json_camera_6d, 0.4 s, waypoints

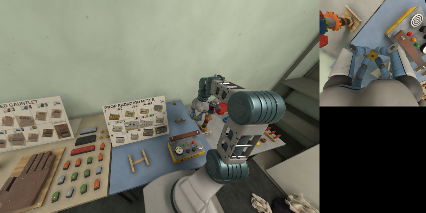R 254 72 744, 0 73 68, -97 18 -19, 24, tips 0 -22 157, 22 0 157, 0 22 157, -22 0 157. Base. Camera 723, 0 -74 -68
{"arm": {"position": [0.254, 0.072, 0.744], "rotation": [0.258, 0.656, -0.710, -0.966, 0.175, -0.190], "gripper": 0.024, "thumb": [0.000, -0.022, 0.157], "index": [0.022, 0.000, 0.157], "middle": [0.000, 0.022, 0.157], "ring": [-0.022, 0.000, 0.157]}, "base": [0.000, 0.000, 0.000]}

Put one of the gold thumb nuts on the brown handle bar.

{"arm": {"position": [0.252, 0.087, 0.702], "rotation": [0.611, 0.534, -0.584, -0.792, 0.412, -0.451], "gripper": 0.010, "thumb": [0.000, -0.015, 0.154], "index": [0.012, 0.000, 0.153], "middle": [0.000, 0.012, 0.153], "ring": [-0.012, 0.000, 0.153]}, "base": [0.000, 0.000, 0.000]}
